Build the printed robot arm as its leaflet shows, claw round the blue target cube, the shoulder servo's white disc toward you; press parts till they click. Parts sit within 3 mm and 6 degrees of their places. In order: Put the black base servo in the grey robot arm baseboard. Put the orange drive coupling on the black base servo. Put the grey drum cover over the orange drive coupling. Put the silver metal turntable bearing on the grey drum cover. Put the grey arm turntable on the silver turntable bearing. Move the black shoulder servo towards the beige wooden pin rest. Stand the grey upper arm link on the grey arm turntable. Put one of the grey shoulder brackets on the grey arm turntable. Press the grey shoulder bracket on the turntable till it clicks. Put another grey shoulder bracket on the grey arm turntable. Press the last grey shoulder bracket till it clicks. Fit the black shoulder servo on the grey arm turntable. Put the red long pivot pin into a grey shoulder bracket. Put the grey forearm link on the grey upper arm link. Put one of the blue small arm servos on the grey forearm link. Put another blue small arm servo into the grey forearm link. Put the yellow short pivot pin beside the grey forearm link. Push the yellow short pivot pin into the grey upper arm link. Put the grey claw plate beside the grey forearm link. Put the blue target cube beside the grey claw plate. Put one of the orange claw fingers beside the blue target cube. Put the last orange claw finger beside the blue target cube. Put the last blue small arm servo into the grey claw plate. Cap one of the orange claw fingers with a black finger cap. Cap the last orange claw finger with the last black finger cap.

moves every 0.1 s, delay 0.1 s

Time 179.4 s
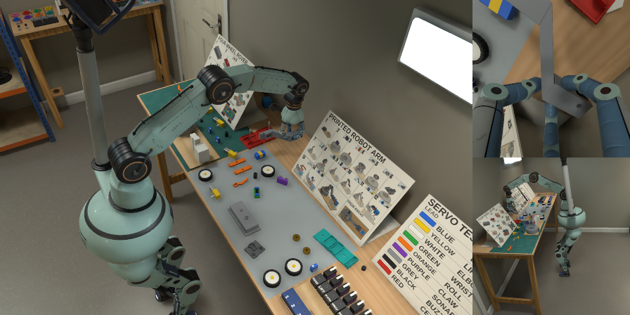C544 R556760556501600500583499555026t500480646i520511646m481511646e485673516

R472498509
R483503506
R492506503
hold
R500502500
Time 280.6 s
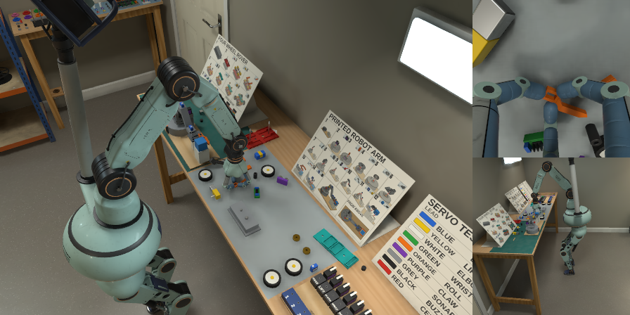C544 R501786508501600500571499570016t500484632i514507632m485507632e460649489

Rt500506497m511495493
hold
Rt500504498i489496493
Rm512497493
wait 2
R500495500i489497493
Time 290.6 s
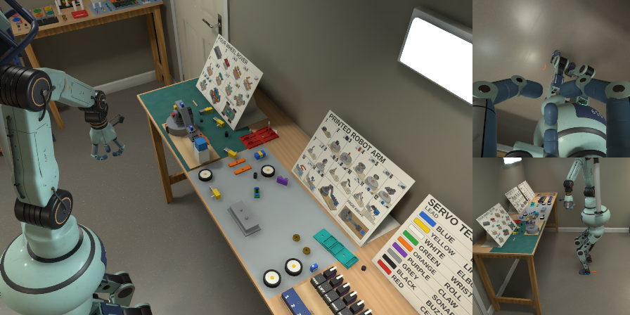C544 R379747511500600501541501409024t500480632i517510632m483510633e370628446

B447494500
B454495500
B463496500
B473497499
B484498499
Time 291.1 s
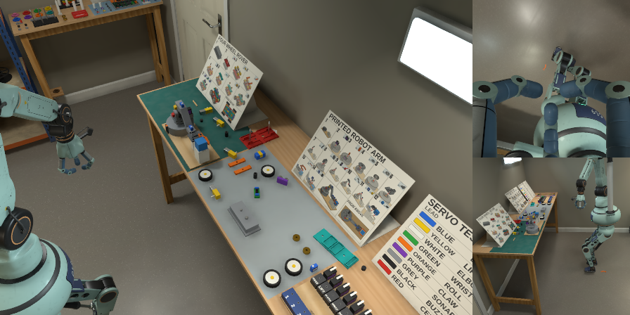C544 R357747496500600501541501409024t500480632i517510632m483510633e348628430

B494500500
B498504501
B497509500
B494514500
B491519500
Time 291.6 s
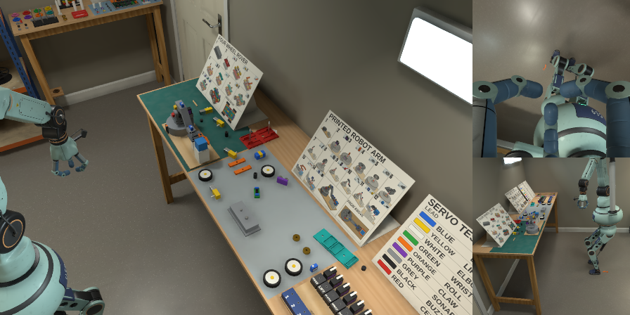C544 R353747495500600501541501409024t500480632i517510632m483510633e343628429

B489524500
B488528500
B487532500
B485534500
B484536500
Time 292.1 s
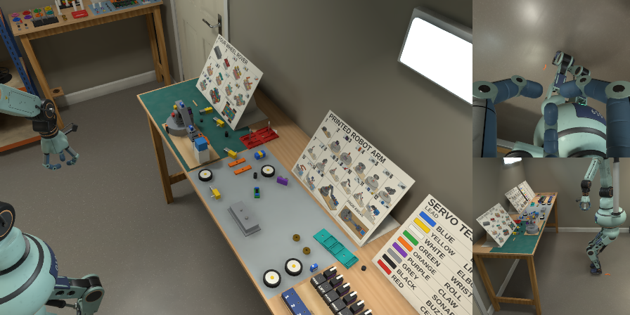C544 R341747504500600501541501409024t500480632i517510632m483510633e332628438

B484536500
B485536500
B486535500
B486533500
B487529501
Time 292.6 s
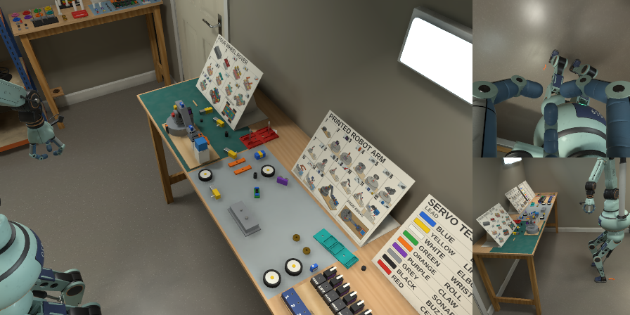C544 R324747517500600501541501409024t500480632i517510632m483510633e315628451

B489526501
B491521500
B493516500
B496511500
B498506500
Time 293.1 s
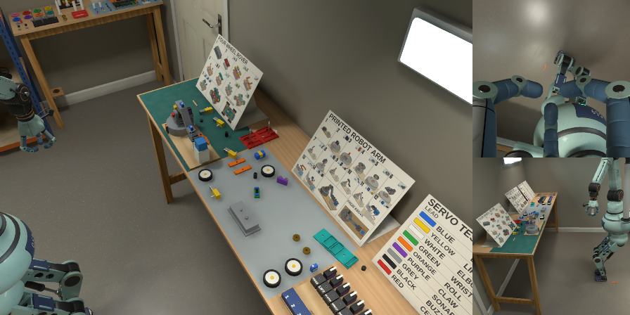C544 R313747526500600501541501409024t500480632i517510632m483510633e304628460

hold
hold
hold
hold
hold
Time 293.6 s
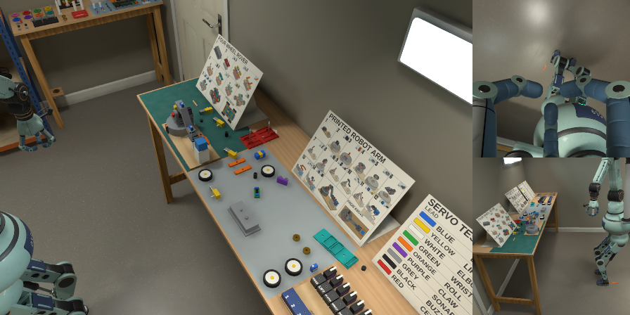C544 R312747527500600501541501409024t500480632i517510632m483510633e303628461

R500501500
R500503500
R499508500e500509499
R499513500e500516497
R499516499e500521496
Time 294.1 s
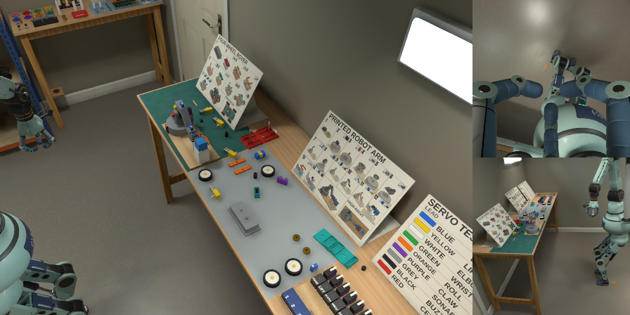C544 R312749527500600501541501409024t500480632i517510632m483510633e303629461

R499518499500500500500e501521497
R501524500e501523501
R501526501e501523502
R500524500e501522501
R500520500e501520499
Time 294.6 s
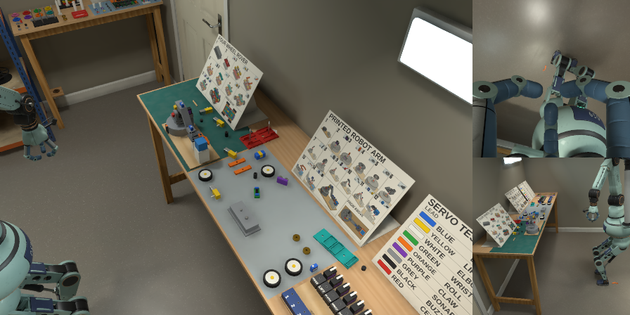C544 R312761527500600501541501409024t500480632i517510632m483510633e304641461

R500520500e501520499
R500521500e501520500
R500520500e501520500
R501520500e502520500
R501521500e502521501
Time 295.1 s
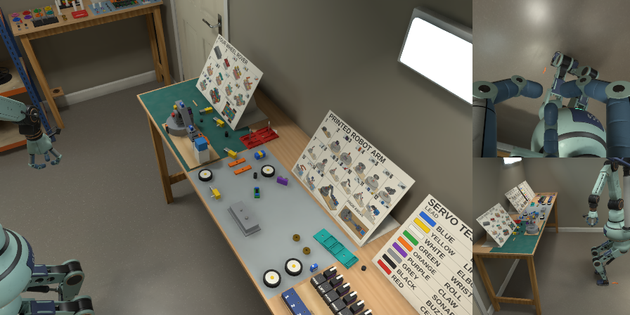C544 R312772527500600501541501409024t500480632i517510632m483510633e304652461

R500521501e502521500
R500522501e503521500
R500521500e503521499
R501522500e503522499
R501522500e504523499
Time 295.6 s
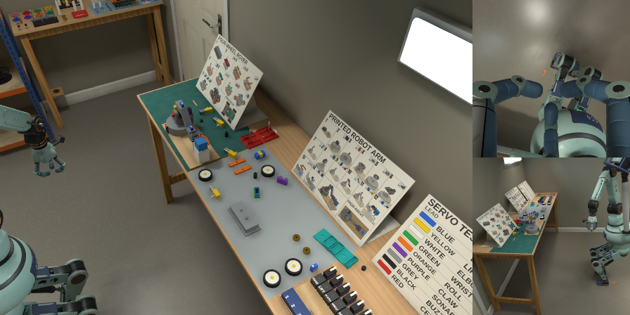C544 R312783527500600501541501409024t500480632i517510632m483510633e306663461

R500522500e504523499
R500522500e505523499
R501521500e505522499
R501521500e505522499
R500519501e505522498
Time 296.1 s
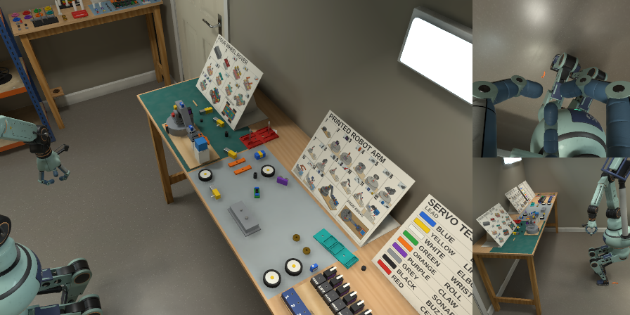C544 R312795527500600501541501409024t500480632i517510632m483510633e308676461

R500519501e505522498
R500520500e506522498
R500520500e505521498
R500520500e505520498
R499518500e505519498
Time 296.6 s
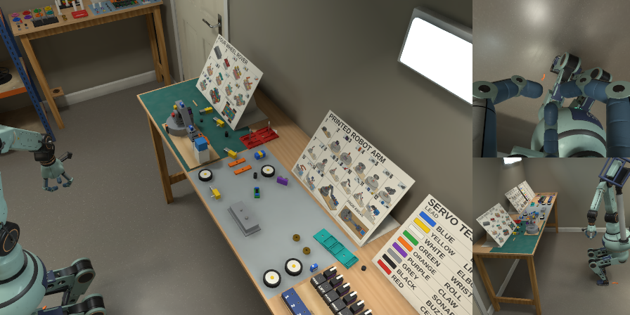C544 R312806527500600501541501409024t500480632i517510632m483510633e311688460

R499515499e504518497
R499512499e502514497
R500508500
R500503500
hold
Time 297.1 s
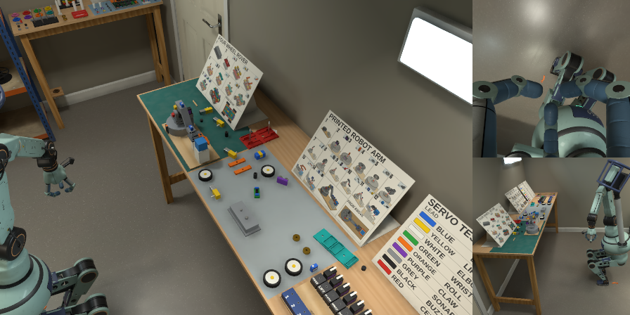C544 R312813527500600501541501409024t500480632i517510632m483510633e313696459

R500501500
hold
hold
R497504503500498500500t500499500i501501500m499501500
R493509506500496501500
R488517512500493503500
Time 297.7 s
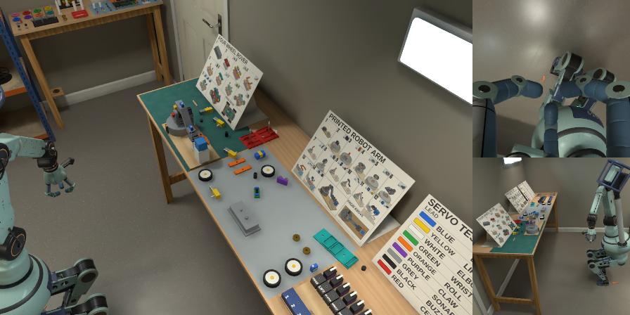C544 R312814527500600501542501409024t500480632i518510632m483510633e313696460

R482524517499490504500
R475534521499486505500
R469542522499483506500
R466548521499482507500
R464550518500482507500
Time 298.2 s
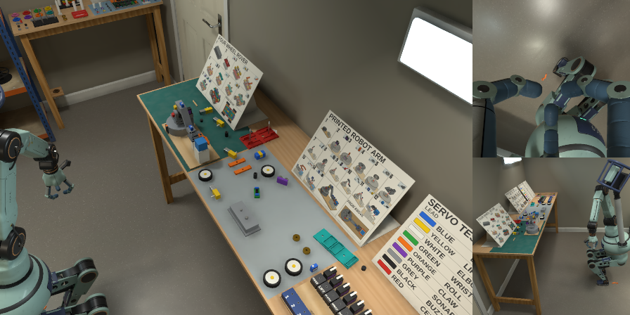C544 R300829537493600498560503420026t500479632i518511633m482510633e313702481

R463552514500483506500
R464552509500484506500
R464553505500484506500
R464555501501484505500
R466555496501484505500
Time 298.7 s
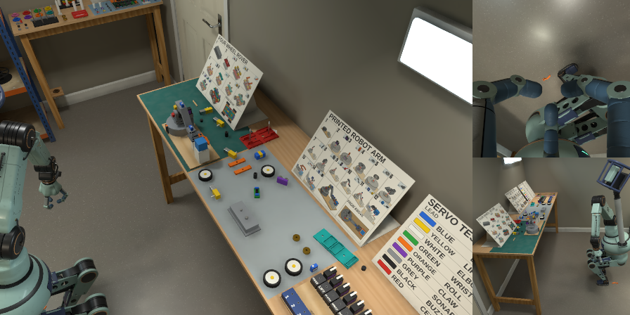C544 R281857544483598492582509443026t500479632i518511633m482511633e307720510

R467554491501485505500
R468554487501486504500
R468555484501485504500
R471554480500486504500
R473554475500486503500
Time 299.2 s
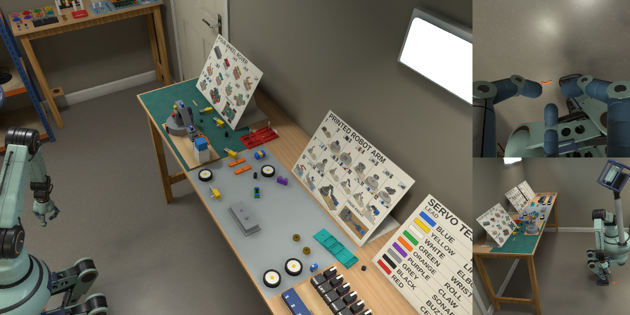C544 R262887539480597487594516469026t500479632i518511633m482511633e296744529

R475553472501486503500
R477552469501486503500
R480551466501487502500
R482550463501487501500
R486548460501487501500
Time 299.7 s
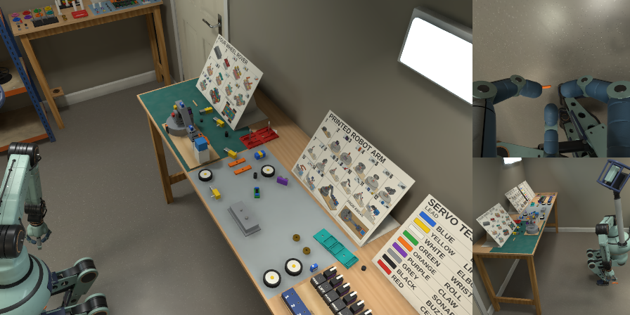C544 R249916523479596481598520494026t500479632i518511633m482511633e281771537

R489546458501486501500
R491544455501486501500
R494543452500487500500
R497541452500487500500
R500539450501487500500
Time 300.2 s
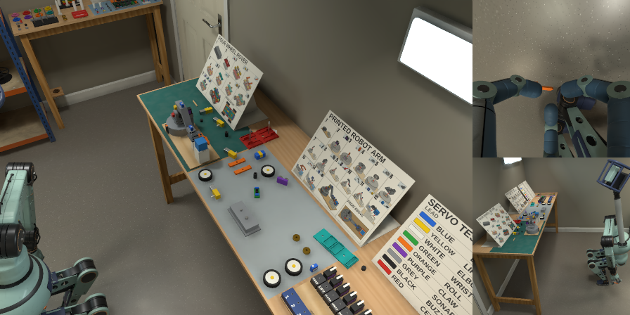C544 R242941499484596477596521519026t500479632i518511633m482511633e268798535

R503534451501487500500
R505530453500488500500
R505523462500491500500
R505517470500493499500
R504511480500495500500
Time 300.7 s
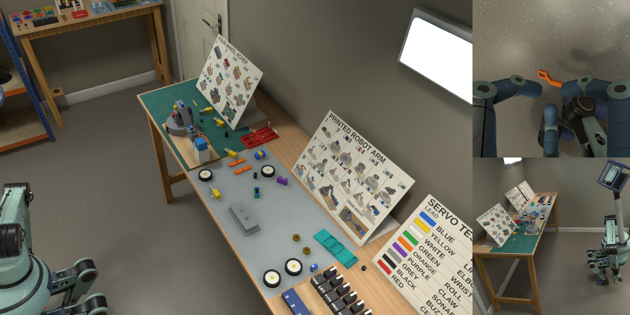C544 R243959474490596474589520540026t500479632i518511633m482511633e259820526

R503507487500497500500
R502503493
hold
hold
hold
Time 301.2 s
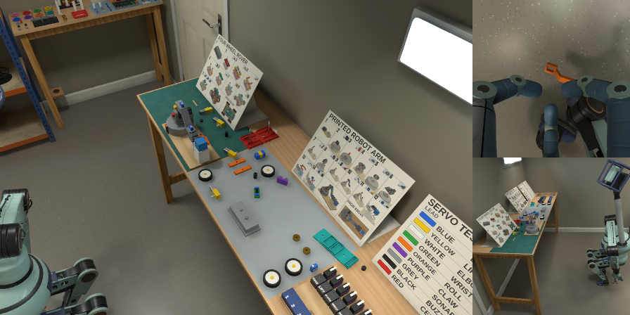C544 R245962468492596474587520544026t500479632i518511633m482511633e257825523

R499501499500498500500
R499503497500496501500
R499506493500494502500
R498508489500492503500
R497510487499489503500
R496511486499488503500
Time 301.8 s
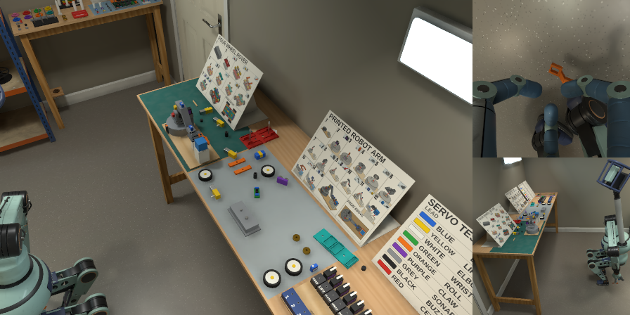C544 R244965465492596473583522552026t500479632i518511633m482511633e256828521

R497511488499490503500
R498511491499492503500
R499512495500495502500
R500513497
R500511499
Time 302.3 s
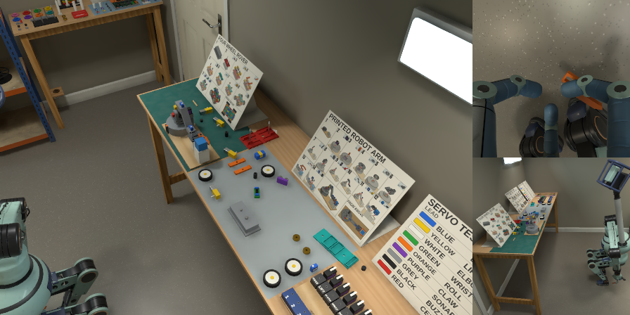C544 R242971459492595470572526565026t500479632i518511633m482511633e254834517

R500507499
hold
hold
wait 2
R500501500
R500501501
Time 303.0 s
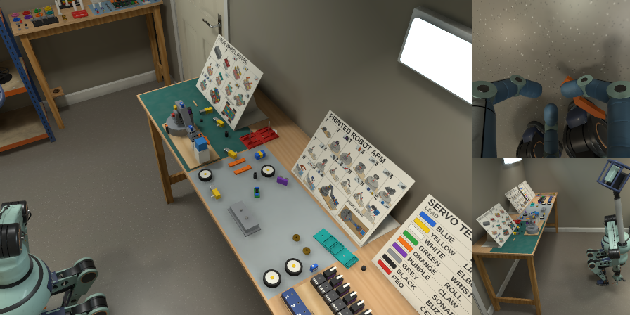C544 R242974459492595470572526565026t500479632i518511633m482511633e255837515

R501501503
R502501505
R503501508
R504501511
R505500514
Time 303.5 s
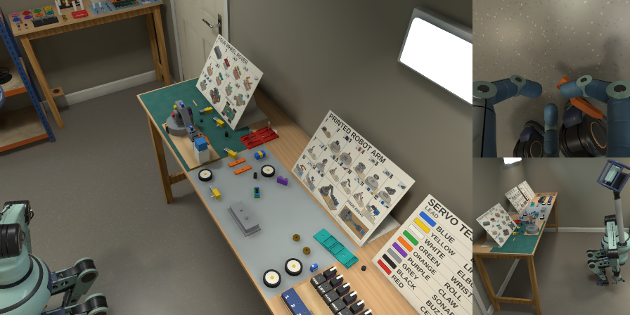C544 R244975462492595470572526565025t500479632i518510632m482511633e257837516

R505500515
R506501516i501501501
R506501516
R506500515i501501502
R505500513i501502502
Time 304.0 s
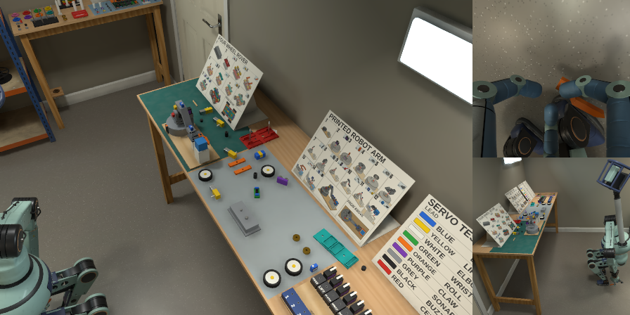C544 R247975469492595470572526565025t500479632i517509632m482511633e264836520

R504501510
R503501507i502502502
R502500505i503503502
R501500503
Ri503504502
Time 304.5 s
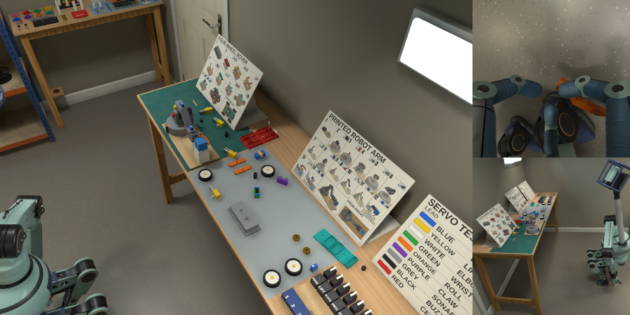C544 R249975474492595470572526565025t500479632i517509632m482511633e268835522

hold
hold
R500498500t500499501i504504503m499500500
R500495499i505505503
R500492499501499500500t500499500
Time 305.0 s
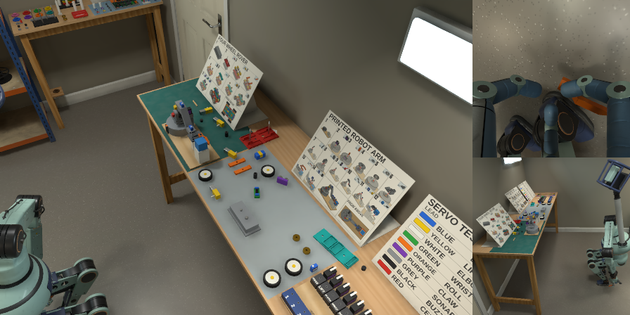C544 R249974475492595471572526565027t500479633i519512634m481511633e268834522

R500491500503498500500i500500499
R499493502506496499500i498498498
R498497504509494498500i498497498
R498499504512493498500
R498500504514493498500
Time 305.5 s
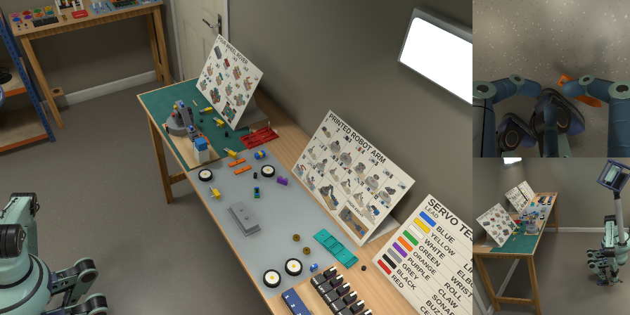C544 R249971476496598480567517572029t500478632i520512633m481510633e264831523

R498500504513493499500
R498500503510494499500
R499500502507496499500
R499500502505498499500
hold
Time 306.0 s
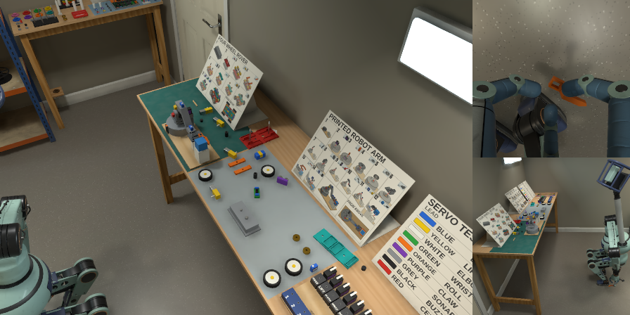C544 R248971478499600499560502580028t500478632i520511633m481510633e255831519

hold
hold
R500503502500499500500
R501506504
R501508503
R500508501
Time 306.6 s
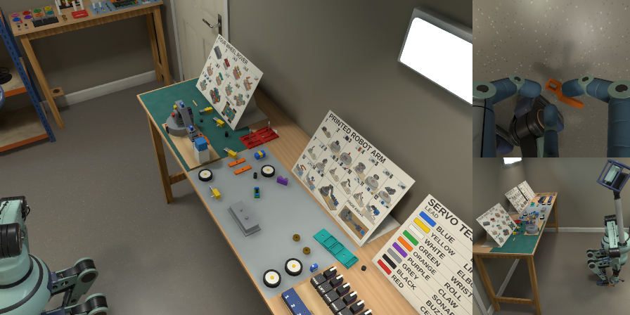C544 R248972479500600500559500581028t500478632i520511633m481510633e255832518

R499508500
R500508500
R500506500
R500504500
hold
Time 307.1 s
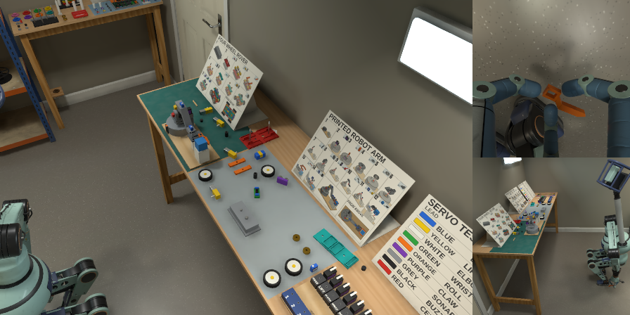C544 R248976480500600500559500581028t500478632i520511633m481510633e256835517

hold
hold
Rt500504500i495498500m505498500
hold
Rt500504500i495497500m505498500
Rt500504501i495497500m505497500
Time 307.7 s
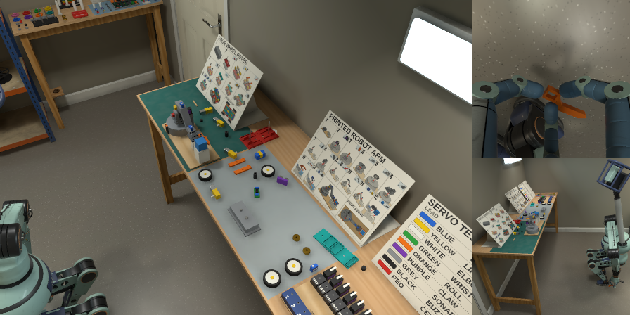C544 R248977480500600500559500581021t500481632i516510633m485509633e256836516

Rt500503501i496497500
Rt500504500i500500499m501500499
Rt500500499i497499498m503499498
Rt500502497i493497495m507497495
Rt500504496i489495493m511495493
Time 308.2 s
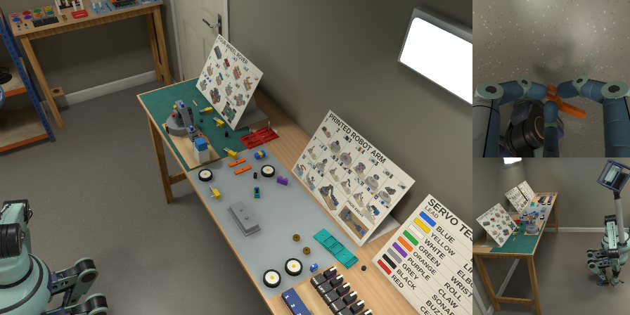C544 R248977480500600500559500581016t500485632i515508633m486507633e256836516

Rt500506496i487494492m512494492
hold
hold
R500496500m513496492
R501492501t500504497
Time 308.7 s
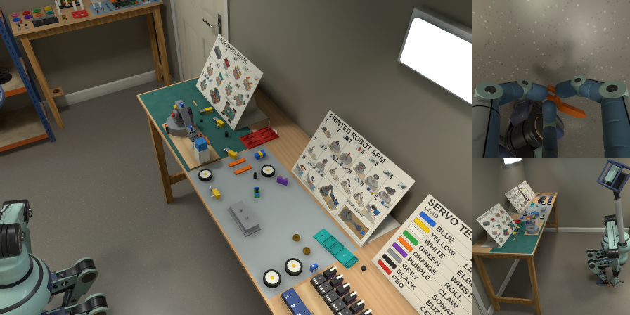C544 R248976480500600500559500581014t500486631i514506633m486506633e256836516

R501487503
R502484505
R502487505
R502492505
R501496502
